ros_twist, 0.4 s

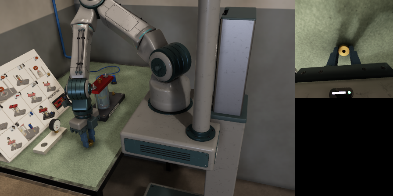R 336 151 18, -1 1 -100, -17 -99 -1, 27. Base. Camera -162 836 671, 30 -81 -50, -95 -32 -5

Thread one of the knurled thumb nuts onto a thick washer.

twist: {linear: {x: 0.003, y: -0.010, z: 0.068}, angular: {x: 0.00, y: 0.00, z: 0.06}}
gripper: {position: 0.022}
cmd_vel: {linear: {x: 0.000, y: 0.000}, angular: {z: 0.000}}
